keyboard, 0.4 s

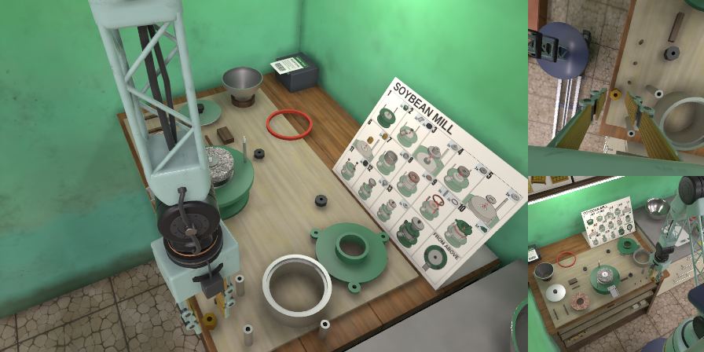R -108 776 375, 0 100 0, 84 0 54, 48. Base. Camera 835, 0 72 70, 100 0 0

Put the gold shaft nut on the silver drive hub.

> a1 f13 s1
